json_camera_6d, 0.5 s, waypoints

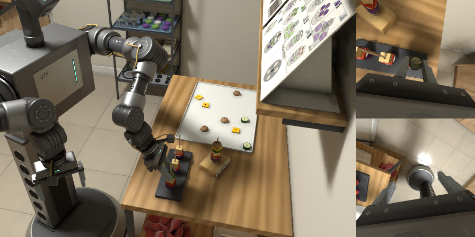R -346 212 1036, -3 77 63, -89 27 -36, 110. L -29 201 1268, 51 73 45, -21 62 -76, 33. Base. Camera 1053, 3 -77 -63
{"right": {"position": [-0.346, 0.212, 1.036], "rotation": [0.447, 0.577, -0.684, -0.894, 0.265, -0.361], "gripper": 0.110}, "left": {"position": [-0.029, 0.201, 1.268], "rotation": [0.833, -0.297, -0.468, -0.207, 0.616, -0.760], "gripper": 0.033}, "base": [0.000, 0.000, 0.000]}

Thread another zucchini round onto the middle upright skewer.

{"right": {"position": [-0.346, 0.212, 1.036], "rotation": [0.449, 0.576, -0.684, -0.893, 0.265, -0.363], "gripper": 0.110}, "left": {"position": [-0.036, 0.194, 1.264], "rotation": [0.834, -0.294, -0.467, -0.207, 0.617, -0.759], "gripper": 0.047}, "base": [0.000, 0.000, 0.001]}
